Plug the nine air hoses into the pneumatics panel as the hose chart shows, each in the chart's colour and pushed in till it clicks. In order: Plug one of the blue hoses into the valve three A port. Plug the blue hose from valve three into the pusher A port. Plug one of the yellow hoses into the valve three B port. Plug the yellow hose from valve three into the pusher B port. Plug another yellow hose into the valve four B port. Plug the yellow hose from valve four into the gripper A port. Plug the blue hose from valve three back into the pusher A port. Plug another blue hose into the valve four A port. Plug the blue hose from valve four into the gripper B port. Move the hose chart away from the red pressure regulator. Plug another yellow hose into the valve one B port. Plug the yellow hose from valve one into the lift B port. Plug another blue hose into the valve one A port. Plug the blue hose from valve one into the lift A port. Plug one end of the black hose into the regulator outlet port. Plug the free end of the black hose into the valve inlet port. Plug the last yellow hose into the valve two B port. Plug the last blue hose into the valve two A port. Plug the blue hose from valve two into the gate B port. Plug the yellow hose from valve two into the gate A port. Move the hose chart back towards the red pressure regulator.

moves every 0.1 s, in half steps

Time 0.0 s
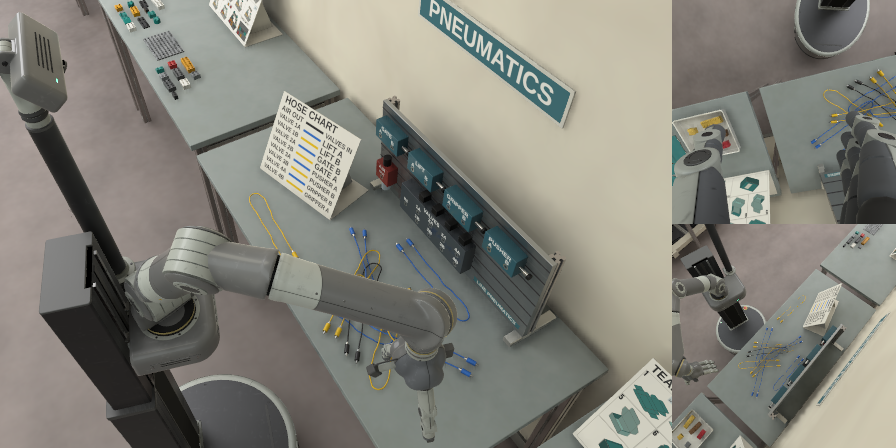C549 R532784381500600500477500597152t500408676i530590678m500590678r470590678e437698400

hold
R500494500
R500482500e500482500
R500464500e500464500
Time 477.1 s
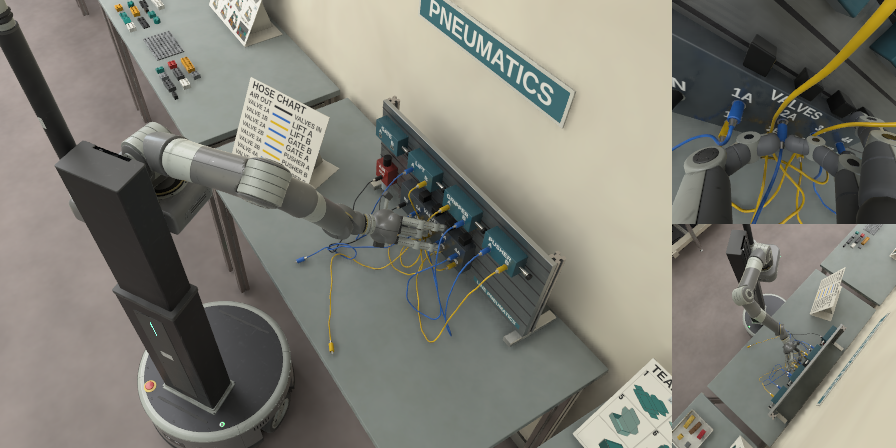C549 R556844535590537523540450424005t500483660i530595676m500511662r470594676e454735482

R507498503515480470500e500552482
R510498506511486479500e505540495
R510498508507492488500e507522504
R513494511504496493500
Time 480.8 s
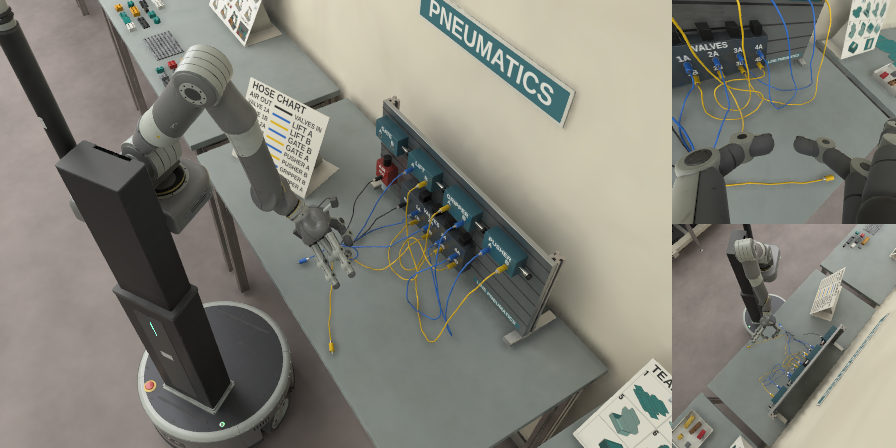C549 R502821500573566481491482402023t500476658i530625657m500522660r470624657e427680505

R487498507500518502500
R480500513503530503500
R473500515503542505500
R469498518502546508500
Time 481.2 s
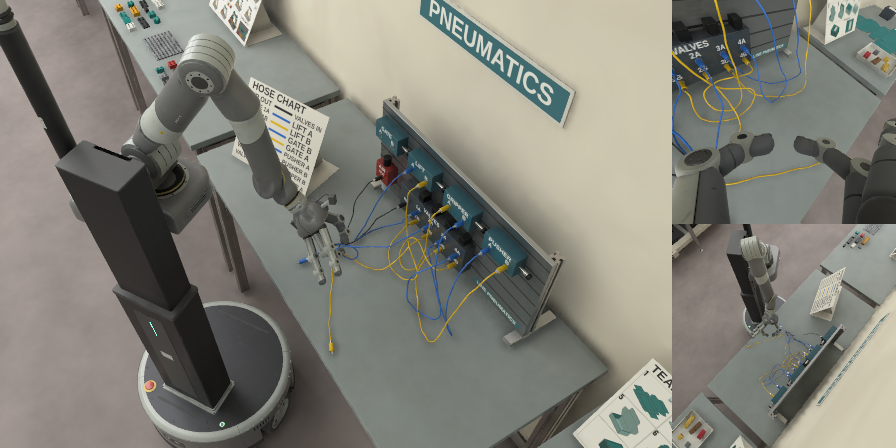C549 R497821502566568468470484406023t500476658i530625657m500522660r470625657e429678514

R467498518502548508500
R467500516504548507500e507496554
R469500516504550507500e505498546
R469500516506552507500e504500550
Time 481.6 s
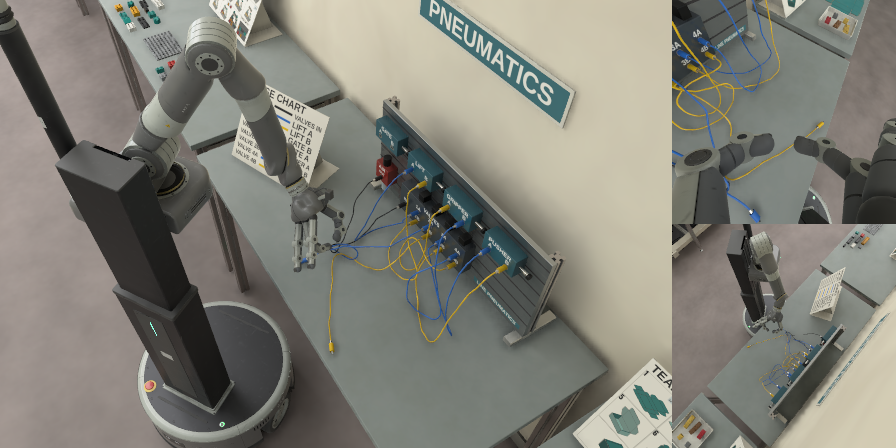C549 R489820505547572449439485422023t500476658i530625657m500522660r470625657e430677526

R468498520505554505500e504502544
R466498520505556505500
R465502517508558506500
R467506518509562504500
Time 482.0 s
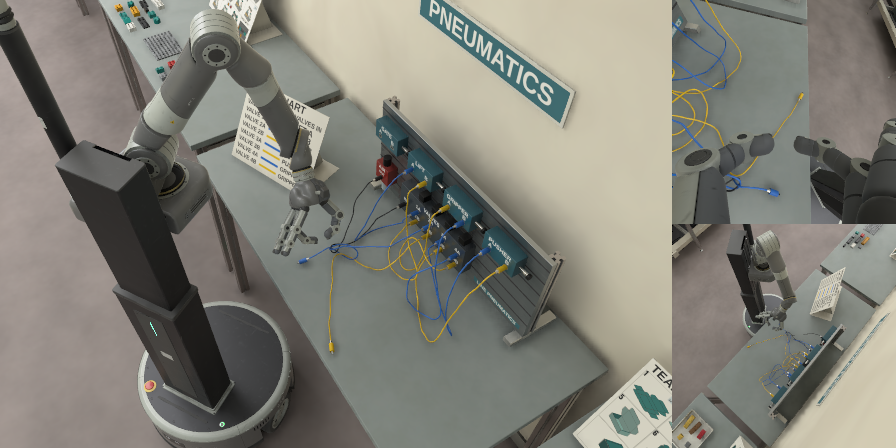C549 R481820508521576439413486453023t500476658i530625657m500522660r470625657e431677534

R468508522509564504500
R473512523509564502500e528520495
R476516522510564500500
R480522521510566500500
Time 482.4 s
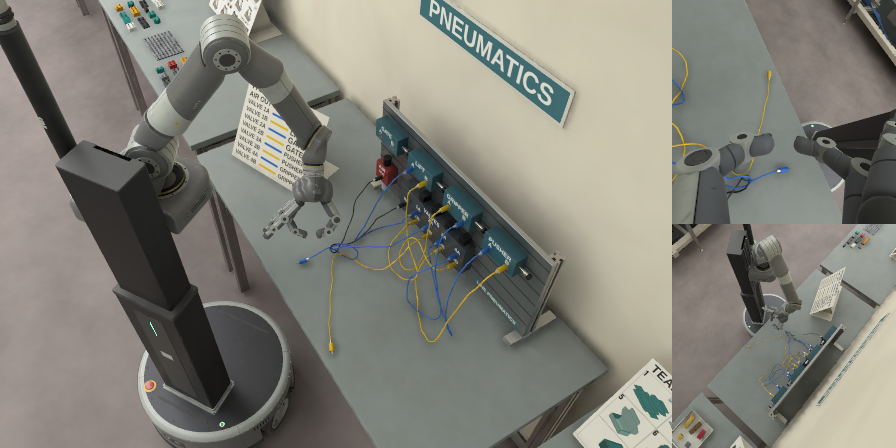C549 R474823514491581442401488498023t500476658i530625657m500522660r470625657e436681534

R485524522510566498500
R490530525507564496500e533530484
R491532525507564494500e537534465
R493534524507564494500e534534443
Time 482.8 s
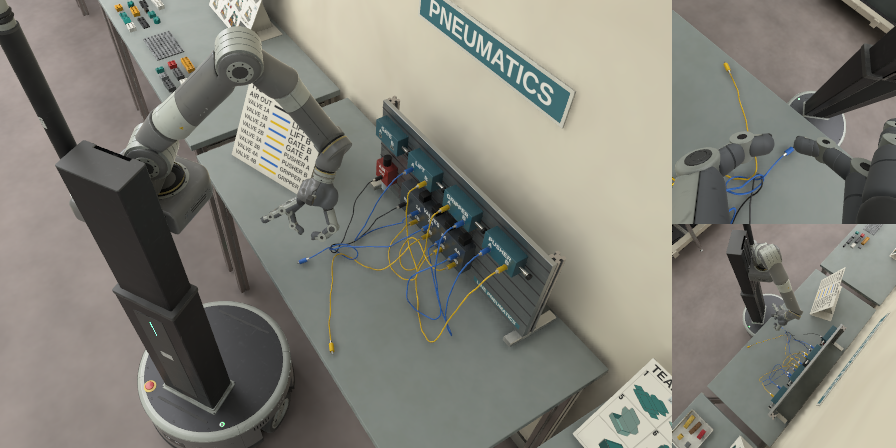C549 R471829520468585457411490545023t500476658i530625657m500522660r470625657e443687530

R495536524506564492500e530540417
R493536524504564493500e522544402
R493538524504564491500e515544408
R497548523504560491500e515546424
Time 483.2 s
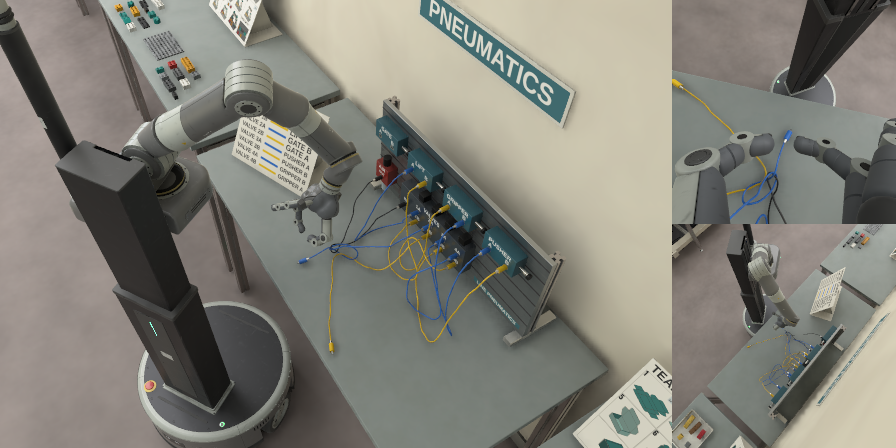C549 R469837526458588478443493582023t500476658i530625657m500522660r470625657e448696512

R501558520503556493500e520552438
R508572515501546496500e525570434
R513578509501536498500e525584432
R510562506502524500500e518566453
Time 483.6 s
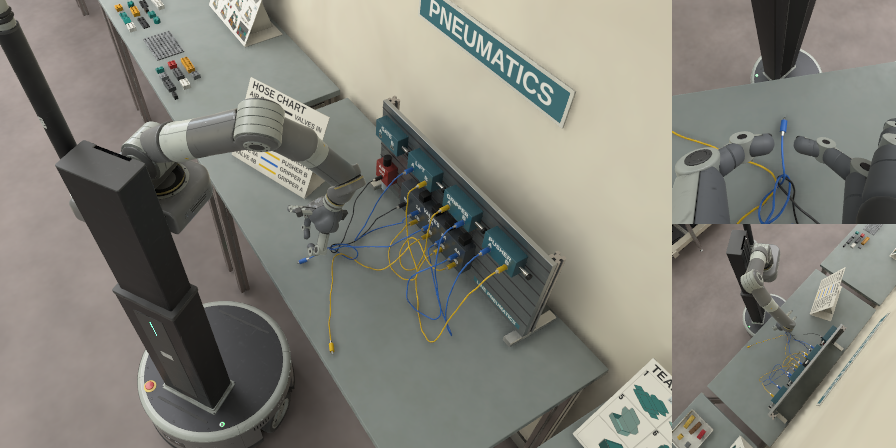C549 R471853530456589494476494597023t500476658i530625657m500522660r470625657e454712498

R507536503501514498500e509536479
R503518503501506498500
R500508502
hold
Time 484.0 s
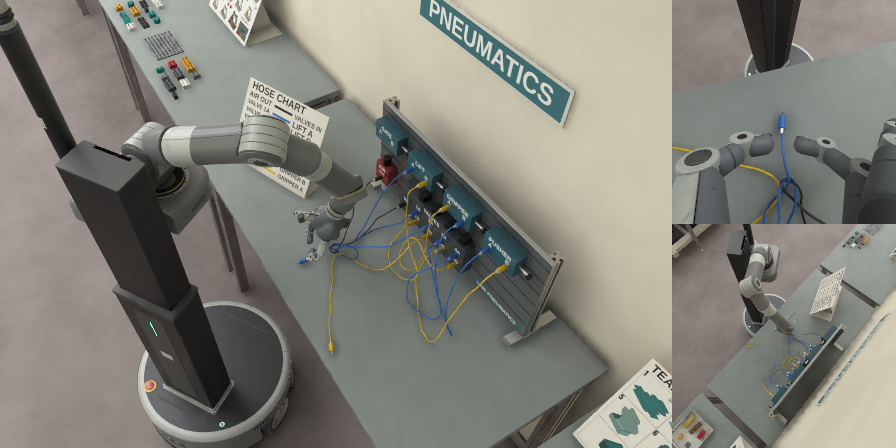C549 R472858531456590498482493598023t500476658i530625657m500522660r470625657e455717496

hold
hold
R491518498499506496500
R483536498499510494500
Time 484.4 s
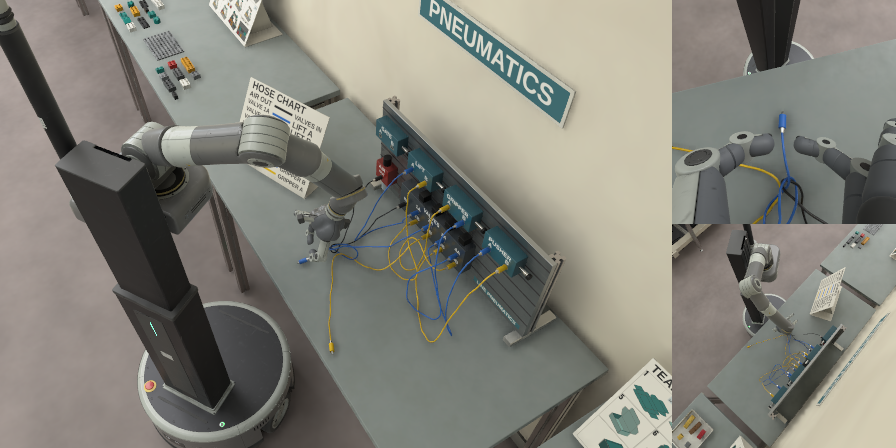C549 R471860531457590499484494598023t500476658i530625657m500522660r470625657e455717496

R479550497499508494500
R482554500499508494500
R488546501499506496500
R496530499
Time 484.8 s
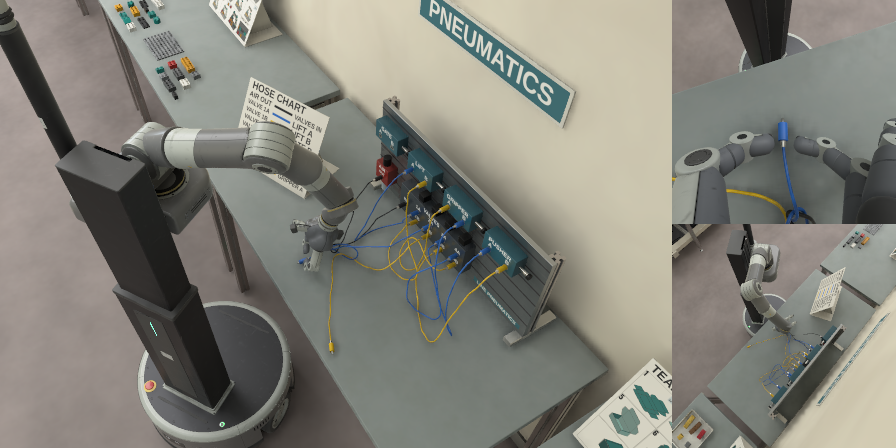C549 R467870530459591500490495599023t500476658i530625657m500522660r470625657e458723496

R500514498
R500504500
hold
Rt500505500m500496500
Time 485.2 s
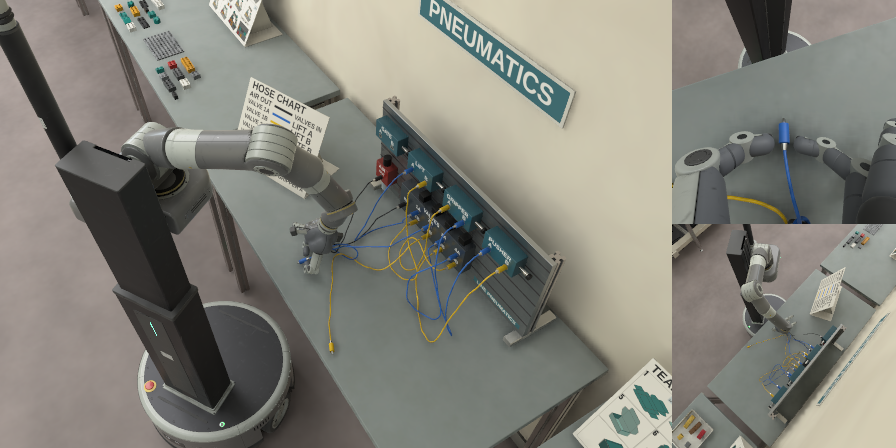C549 R467873530460592500489495599023t500476658i530625657m500522660r470625657e458724496

Rt500506500m500495500
Rm500495500
Rt500504500m500495500
Rt500503500m500495500
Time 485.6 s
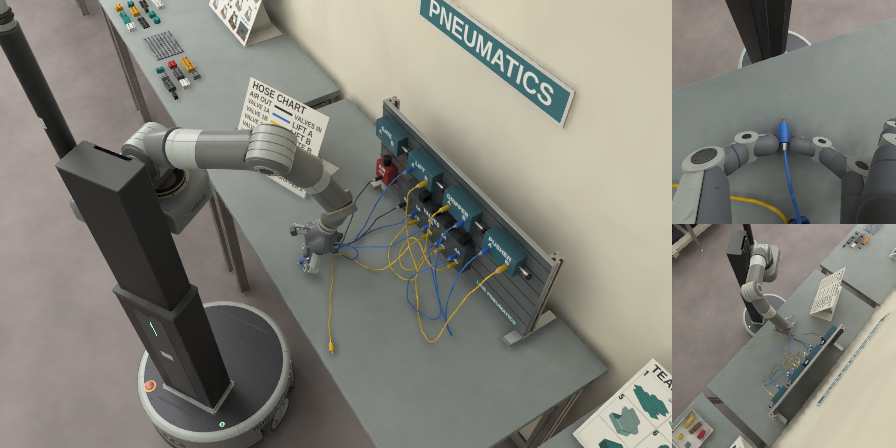C549 R467873530460592500489495599012t500481658i530625657m500517660r470625657e458724496

Rt500503500m500495500
Rt500500499m500498500
Rt500506495i500498502m500488493r500497503
Rt500514490i500495505m500477484r500493506
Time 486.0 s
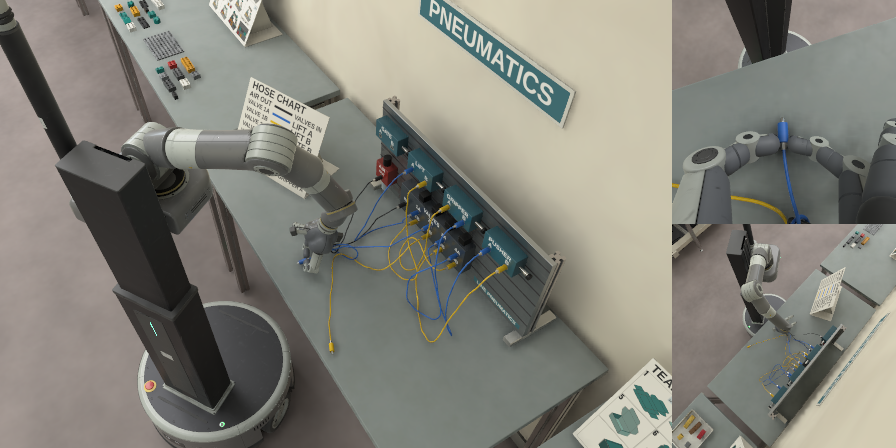C549 R467873530460592500489495599007t500483658i530625657m500513660r470624657e458724496

Rt500513492i500492507m500480487
R500498500t500515491i500492506m500478486r500492506
R500490500i500493505m500477486r500492506e497496495
R498484500t500516490i500495504m500476485r500492506e494492491
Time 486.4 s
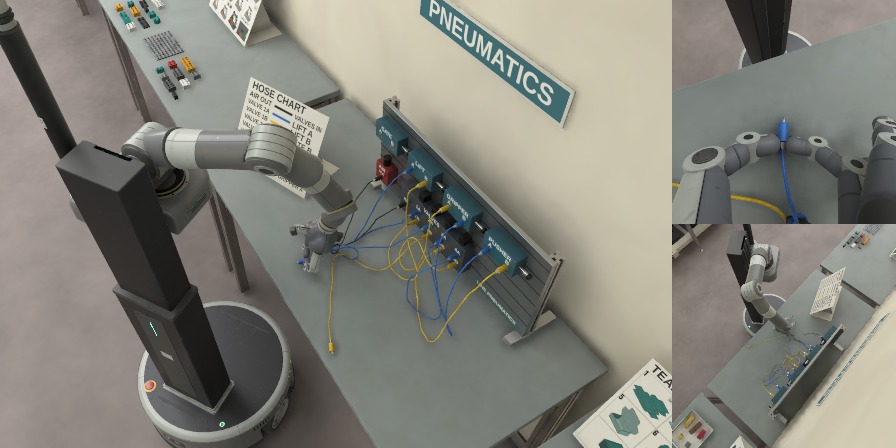C549 R467872530460592500489495599006t500483658i530615665m500513659r470615664e458723495

R487482499500498510500t500517489i500492505r500492505
R475486498501498520500m500475483r500493504
R471490499502498524500i500496502r500494503
R470490497502500524500t500518488i500495503m500474482r500493504e505530486
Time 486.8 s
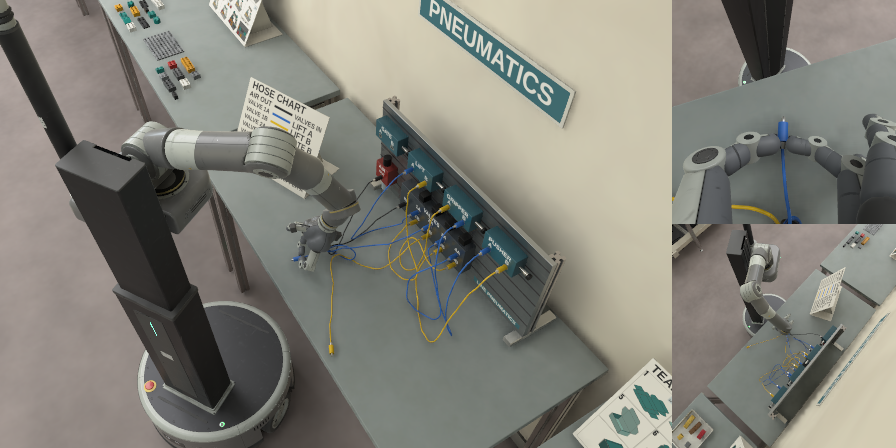C549 R463868530449586500489493599006t500483658i530607670m500513660r470606670e458725494

R475492498501500520500i500494504m500473481e502532481
R481494498499498515500e501526485
R487498499500498510500t500519487i500496502m500472480r500497502
hold
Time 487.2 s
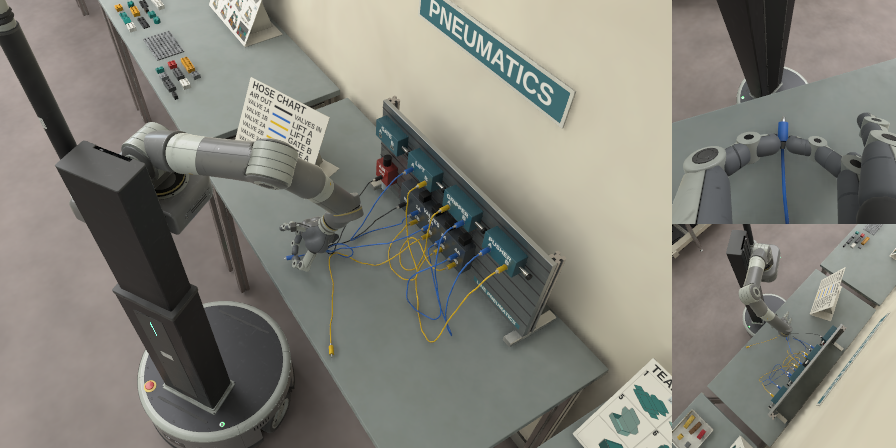C549 R458867529440580500489491599006t500483658i530602673m500513660r470601673e458730491

Rt500520486m500471479r500497501
R498500500498500500500i500497501m500470478
hold
Rt500521485i500496502m500469477r500498501
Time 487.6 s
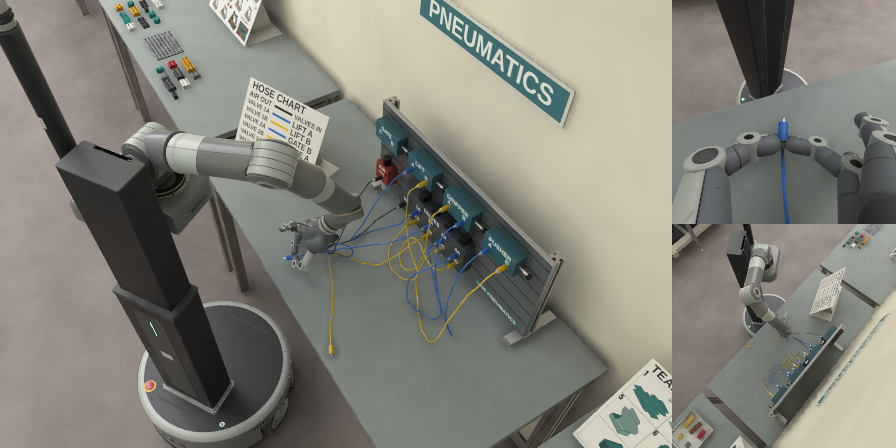C549 R458867529439579500489492599006t500483658i530599674m500513660r470598675e459730492

R498500499
R487498499500500502500t500522485i500497501m500468476r500498501
R475498500501498506500
R465498498502496508500
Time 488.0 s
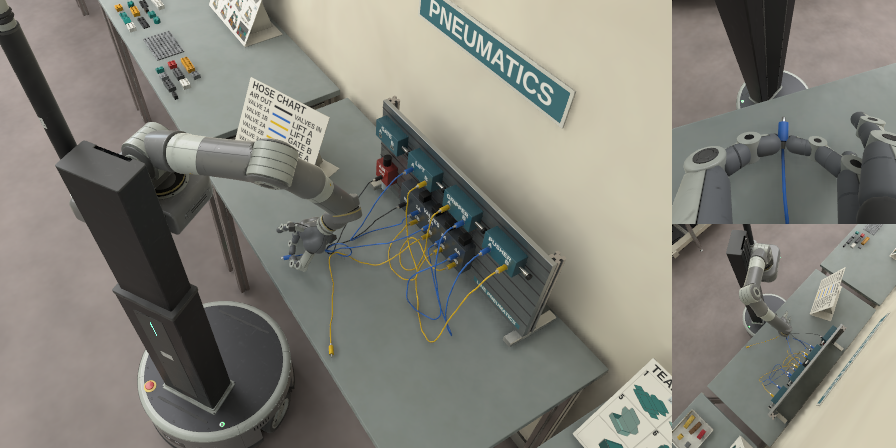C549 R455866529438578500489491599006t500484659i530595676m500513660r470596676e459730491

R458498498500496508500
R456498498500496508500
R459498500500496508500e499502494
R456498498500496508500e498504492
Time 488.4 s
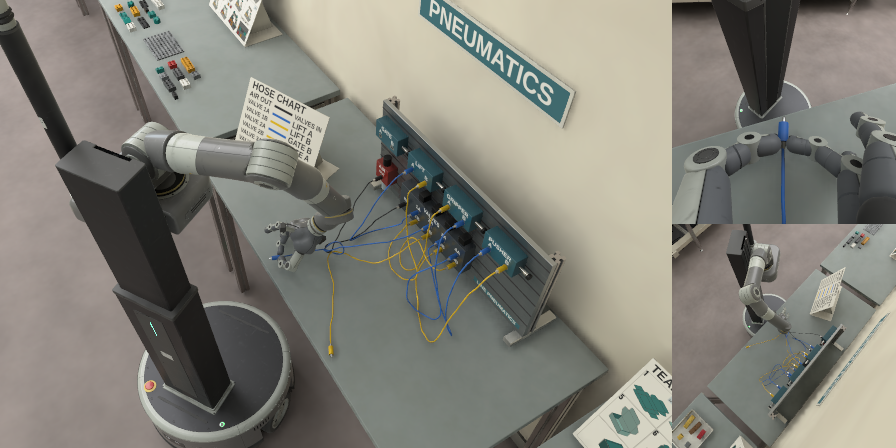C549 R446866529433574498486490599006t500484659i530595676m500513660r470596676e458731491

R458498498500496508500
R465498498500496508500
R473498500499496506500
R484498500
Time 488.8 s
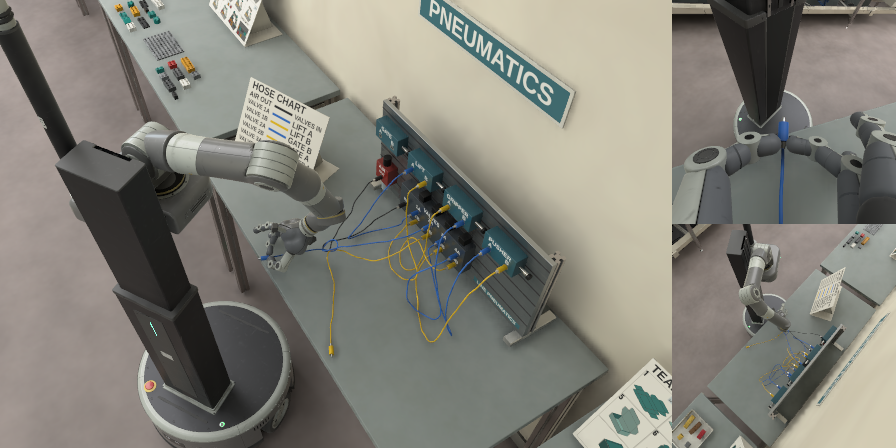C549 R438865528429571495483490598006t500484659i530595676m500513660r470596676e459731491

R492500500500500502500
hold
hold
hold
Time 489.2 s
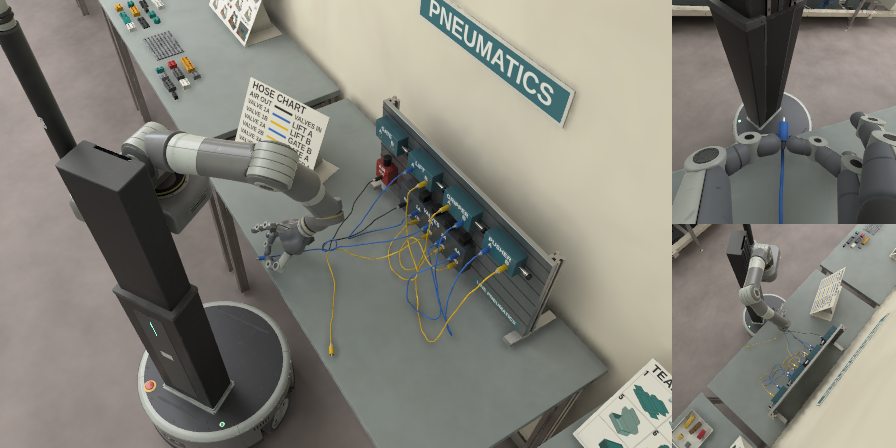C549 R437865528429570496483489598006t500484659i530595676m500513660r470596676e459731491

hold
hold
R499488496500494502500
R498476492499486504500
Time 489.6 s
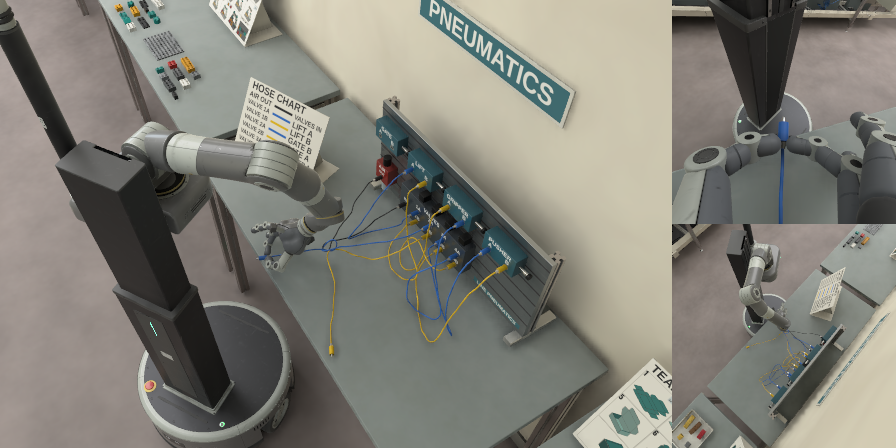C549 R437864528428570494482489598006t500484659i530595676m500513660r470596676e459731491

R497464488497478505500
R497454486497470507500e502470526
R498448484498466509500e501468531
R504450483496464509500e503466538
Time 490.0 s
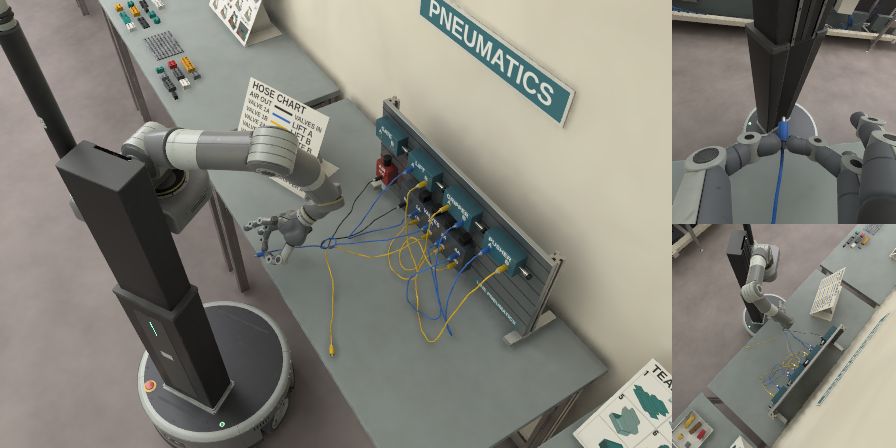C549 R437855525428566478462489592006t500484659i530595676m500513660r470596676e459724497

R521452485496458507500e507474548
R536456487496452507500e511476553
R547458489496448507500e511482557
R553460488495446505500e507480554
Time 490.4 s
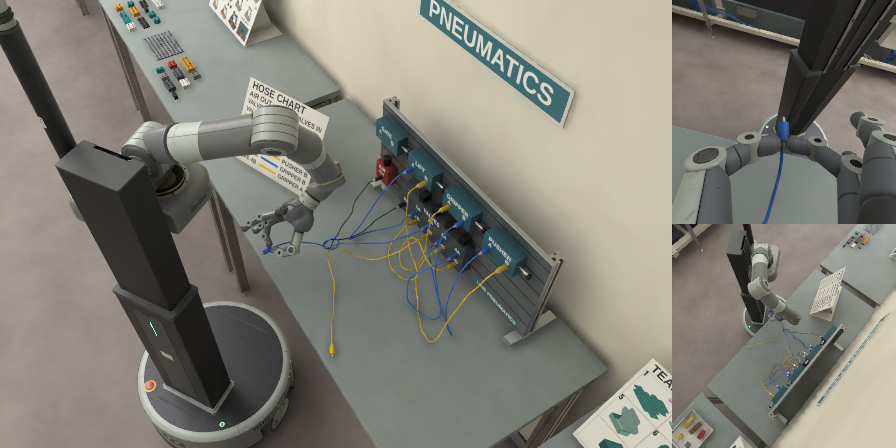C549 R444844521438562453433488573006t500484659i530595676m500513660r470596676e460718508

R552460486495446505500e501478549
R552458486495446505500e498476542
R553460488495446505500e496476536
R551460490495444503500e492474529
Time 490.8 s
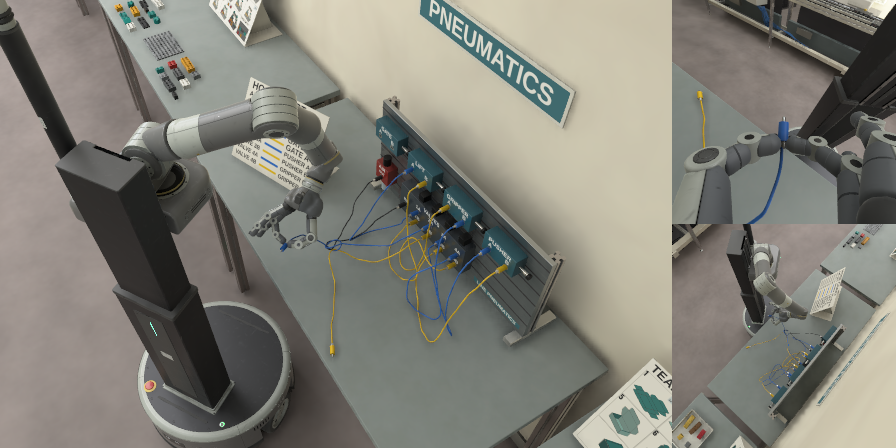C549 R457835517460559429409487540006t500484659i530595676m500513660r470596676e460713516

R550464494495444503500e491476523
R551466500497446503500e490478519
R551468508497446503500e491480514
R549472517497446505500e492482510
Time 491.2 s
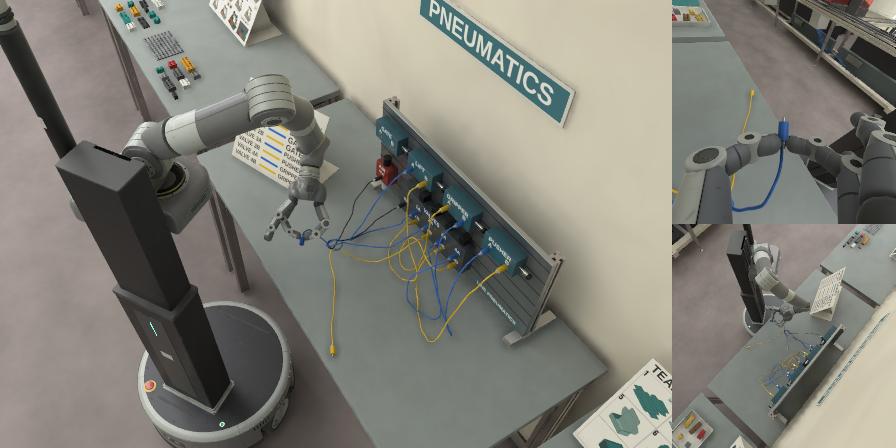C549 R469827517491556418401485500006t500484659i530595676m500513660r470596676e458707520

R549476525497446505500e493486506
R551476531497446505500e494488499
R551476531497446505500e492490492
R551478531497446505500e492490483
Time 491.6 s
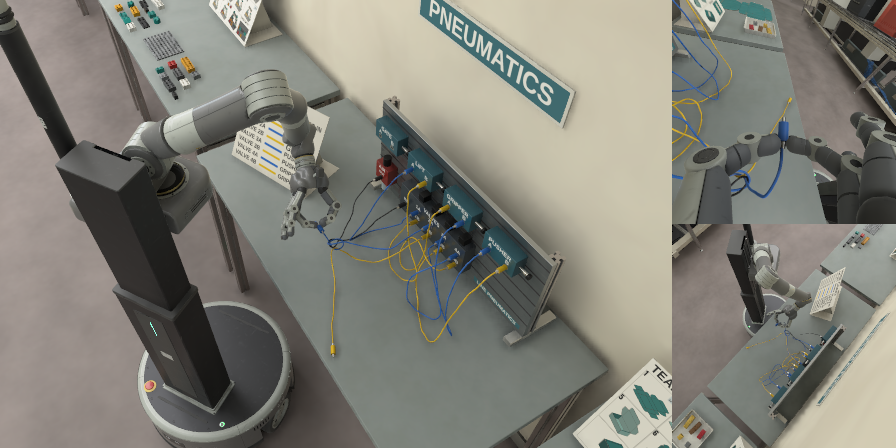C549 R481822523523555420410480460006t500484659i530595676m500513660r470596676e456705520

R549478532497448505500e492492475
R545478534497448505500e490494467
R542480537497448507500e490498465
R537482543496450507500e492500465
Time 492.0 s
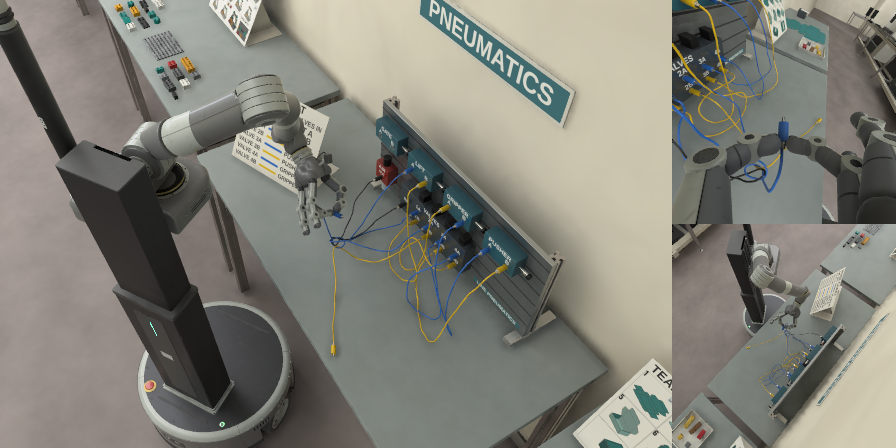C549 R492817531550555433434474429006t500484659i530595676m500513660r470596676e454704514

R530484550494450508500e495504468
R527484553492452508500e495508468
R526484556492454508500e495508468
R524484556492454508500e495510468
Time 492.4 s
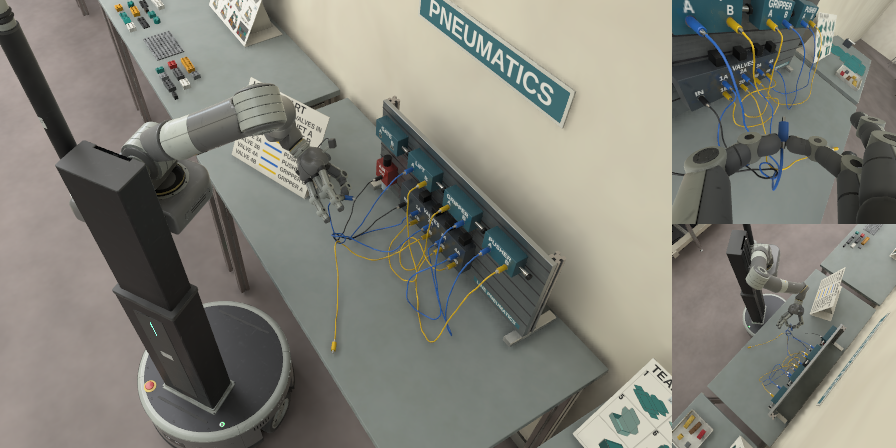C549 R499813544568555452466466413006t500484659i530595676m500513660r470596676e453705507

R524484556489454507500e496512466
R524486556489454507500e496514464
R523488554489456507500e494512465
R522490550489460507500e494512466
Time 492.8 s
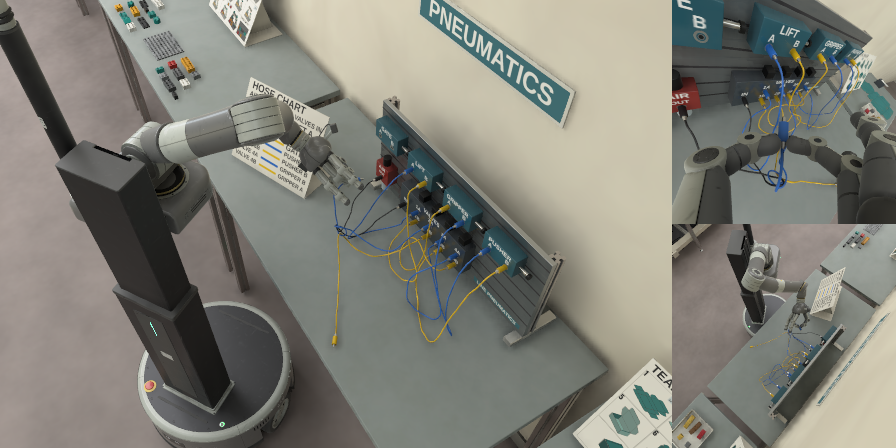C549 R505809557578555472499456410006t500484659i530595676m500513660r470596676e452707501

R523494546490464509500e495512470
R523494544490466509500e494508475
R522494542487468507500e496508482
R522496542487470507500e499508488
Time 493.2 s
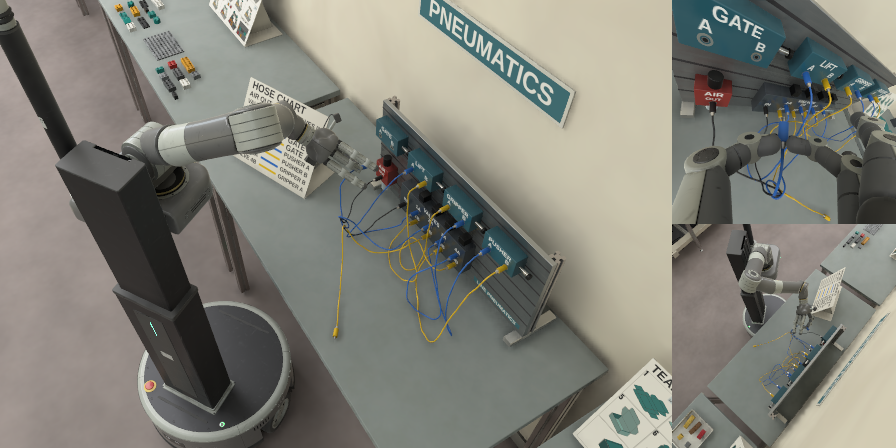C549 R510808567580558487524448418006t500484659i530595676m500513660r470596676e451709497

R527496543487472507500e503508493
R533498542489474505500e506510499
R540500538495484503500e510514506
R542500531498494500500e515516511
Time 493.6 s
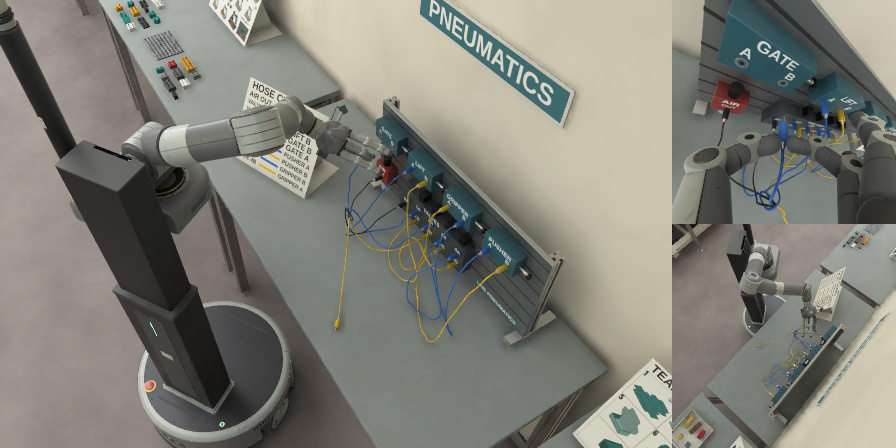C549 R518807577580560496540443428006t500484659i530595676m500513660r470596676e453711498

R537500524500498500500
R528500516
R514500509
R505498503
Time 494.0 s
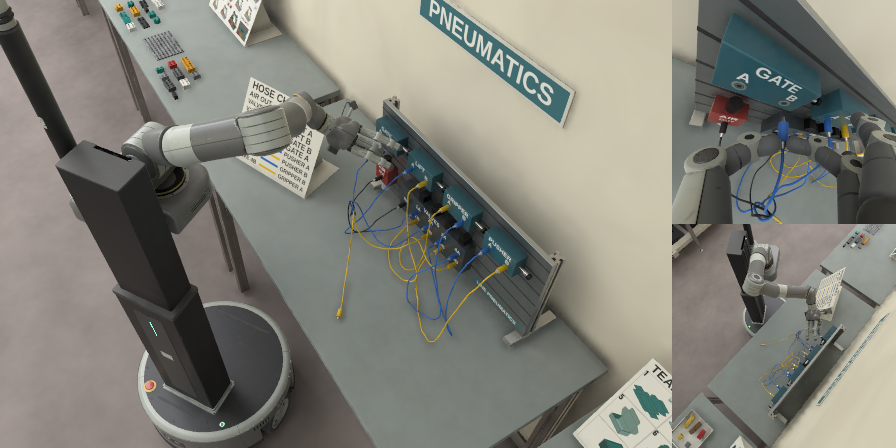C549 R524807581580560496540442429006t500484659i530595676m500513660r470596676e455713501

hold
hold
hold
R509500504
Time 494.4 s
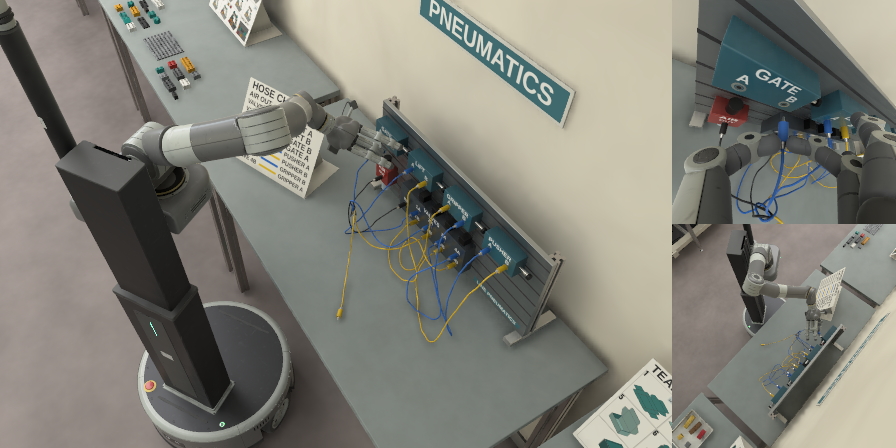C549 R524807581580560496540443429006t500484659i530595676m500513660r470596676e455713501

R519500510
R520500514500500502500
R517500512e508510506
R514500507e507510503
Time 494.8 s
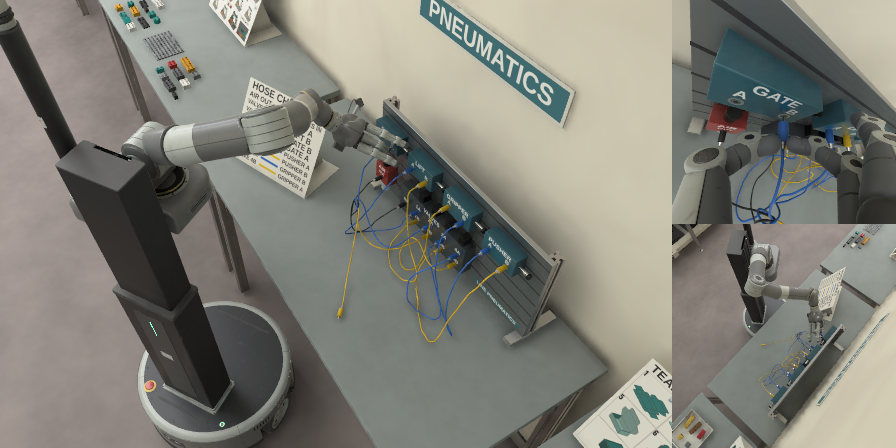C549 R528807583579561496541443429006t500484659i530595676m500513660r470596676e457715502

R509500504500498498500e504508501
R507500503504492491500e500514484
R506500501510486483500
R504500501513482476500
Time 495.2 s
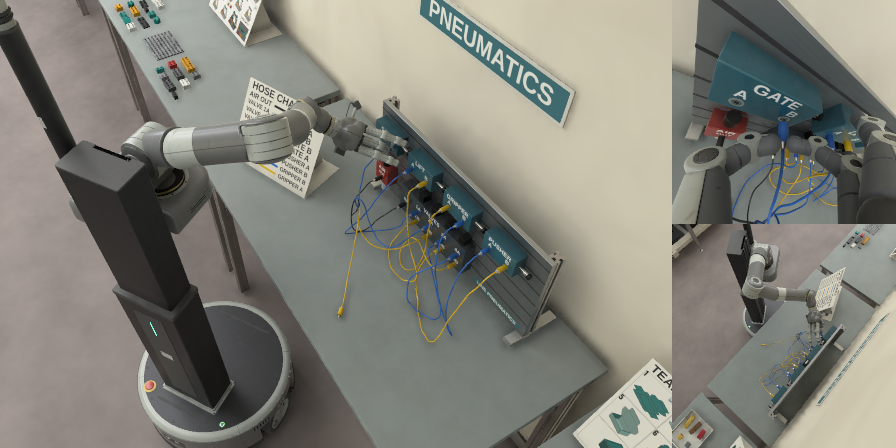C549 R529808583584554505541443429006t500484659i530595676m500513660r470596676e457718499

R504500501514480474500
R504500499516480474500e491556438
R504500499516478474500
R504500501516478474500
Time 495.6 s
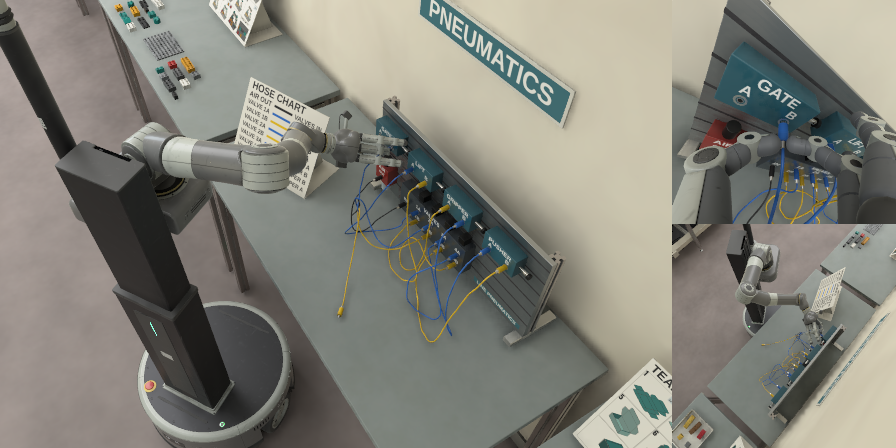C549 R529808583590536523541443429006t500484659i530595676m500513660r470596676e455729486

R505498503516480474500
R507498504512486481500
R512498505505490488500
R514498507
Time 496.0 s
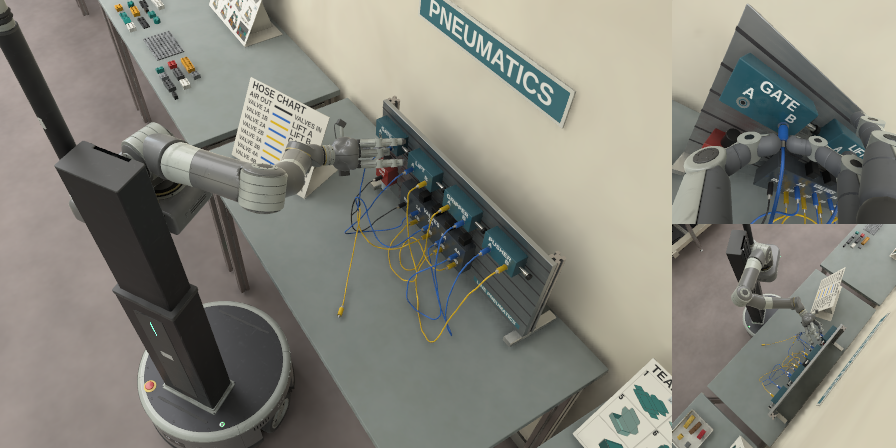C549 R529808584591523534541442429006t500484659i530595676m500513660r470596676e453737479

R519498510501498498500
R521498511
R521498511
hold
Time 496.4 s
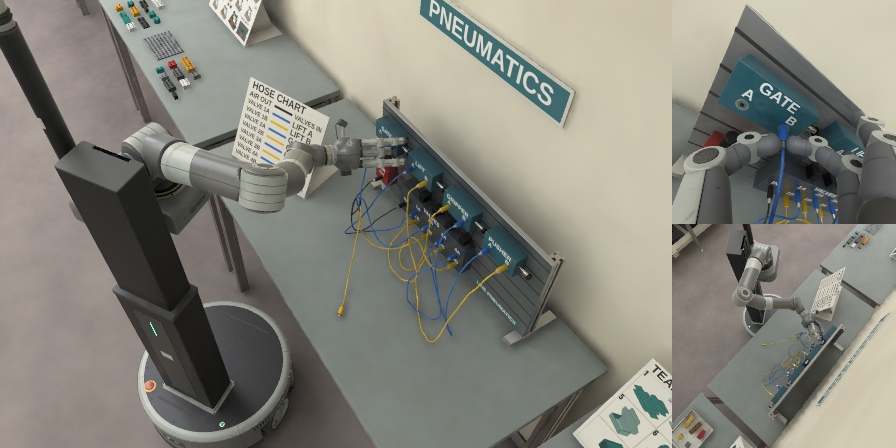C549 R530807585591523534541443429006t500484658i530595676m500513660r470596676e454737480

hold
hold
R514498505t500511493m500482489
R509498504t500500499m500499500
R504498501t500499500m500501500
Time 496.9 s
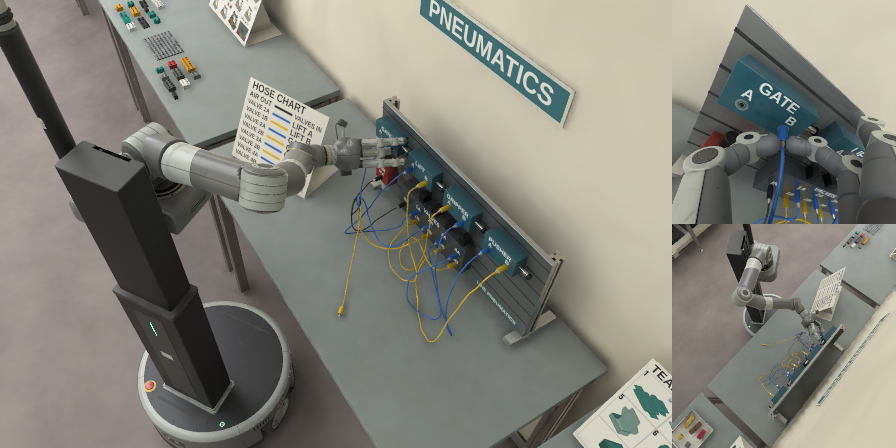C549 R531807585591523534541443429006t500483658i530595676m500513660r470596676e454737480

R496496499t500497500m500503500
R476486495t500496500m500505500e494478499
R457476492500504502500t500492500i500508496m500508500r500508496e491456506
R447474484498514511500t500488500i500516491m500513500r500516491e493448512
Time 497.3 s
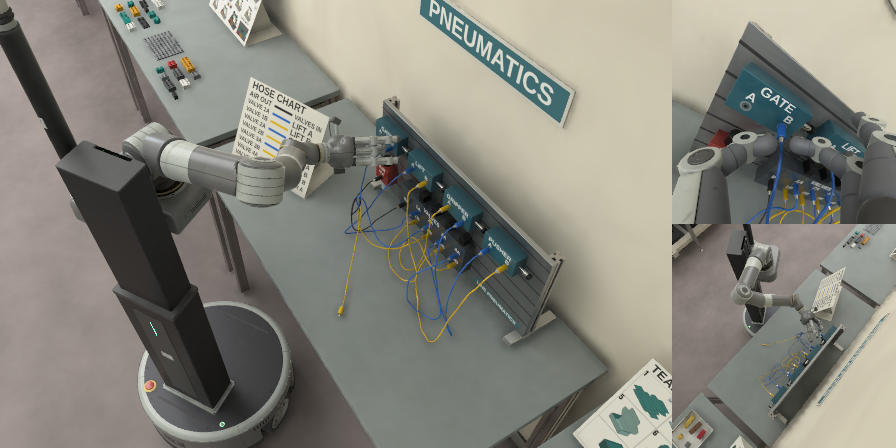C549 R524804583592524532540443428017t500478658i530598674m500519660r470599674e452732480

R446474480494526520500t500490500i500522487r500517490e495452515
R451478475493532524500t500494500i500519488r500516490
R456486469496536526500i500514490r500513491
R461488466496540526500i500508493r500511492e504448544
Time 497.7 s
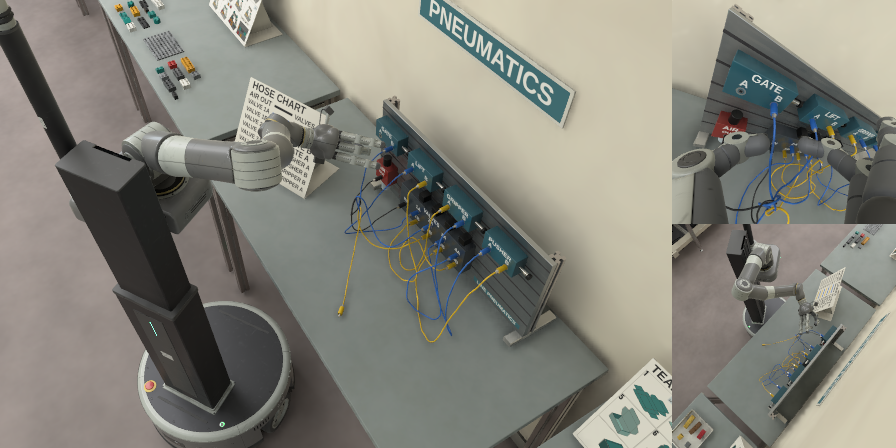C549 R514800576591541509532448421034t500470658i530620660m500528660r470619662e451723483

R464492461498544525500i500505496r500507494e499420566
R466496451504554524500e496420571
R466500436509564520500i500502499r500501499e494438563
R468504425512570518500r500504496e492448553
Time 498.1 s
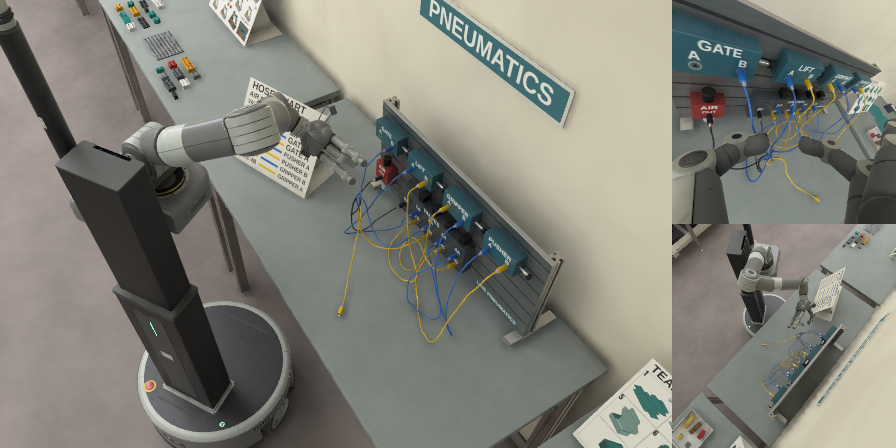C549 R506800563579556476504456410034t500470658i530625657m500528660r470621660e450708495

R471510423514570515500e489454542
R469520421515570511500r500504496e491464533
R468530417516568508500r500504496e491476523
R469542411515568503500r500503497e497488513
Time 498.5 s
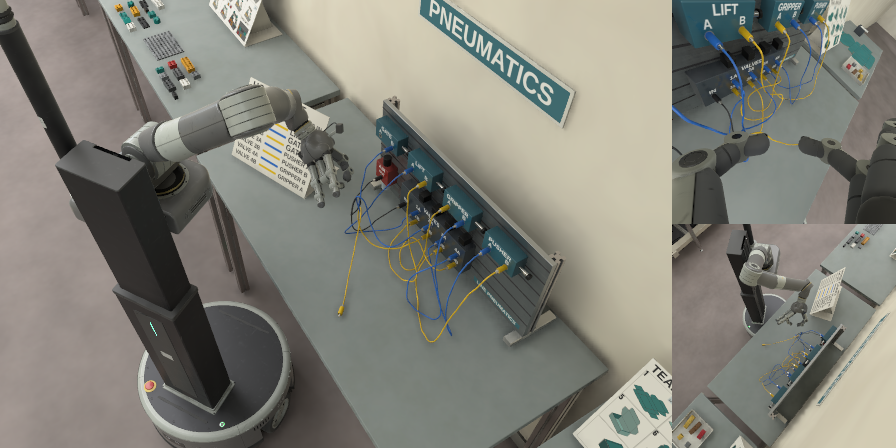C549 R499805544556566449461467414034t500470658i530624658m500528660r470622660e448701501

R467552405512568499500e503502505
R467558405512568497500r500503497e505510497
R467560405512566497500e505516486
R473564406511566495500e509526477
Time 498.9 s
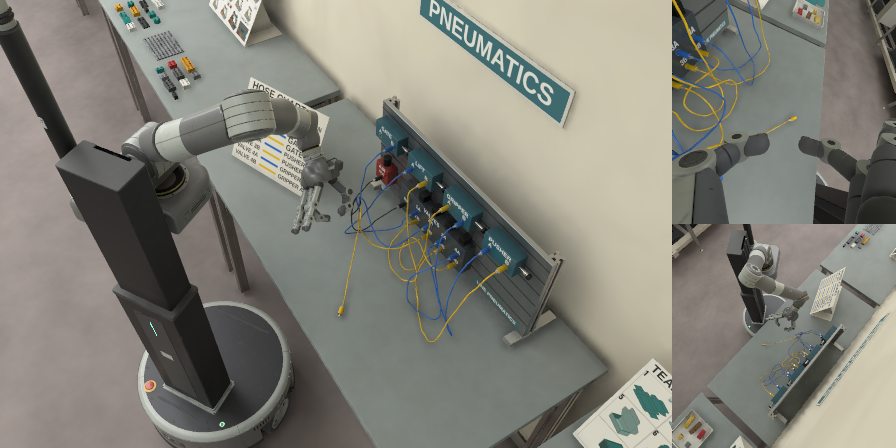C549 R491818523528570434422476442034t500470658i530624658m500528660r470621660e448702500

R482572408509566494500r500503497e516538472
R500582414507564494500e524556472
R515592418507562494500t500504500m500496501r500504496e528572471
R522598421504560493500t500505500e528582471
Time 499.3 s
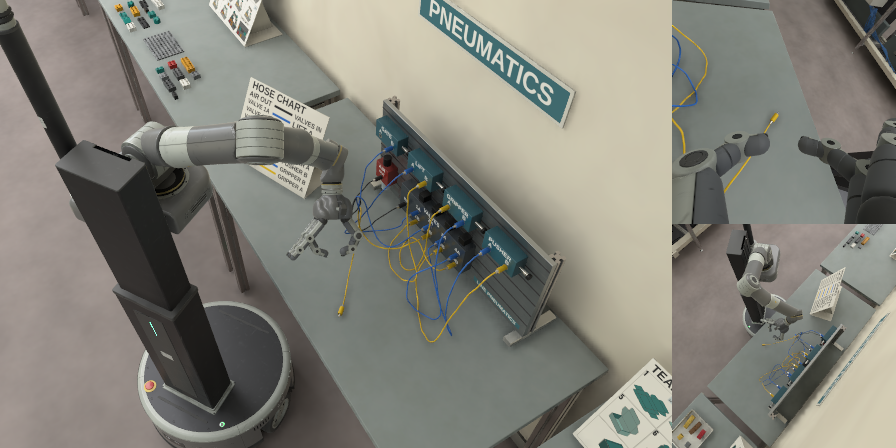C549 R491838504497573432403483485032t500472658i530624658m500526660r470620661e453715494

R526600426504558493500m500495500e527588473
R528596444504548493500t500502499m500496498r500504496e524586482
R529586466503536493500t500508496i500497502m500486493r500502499e524580496
R521562485501524496500t500500499i500500499m500497499r500505496e517558502
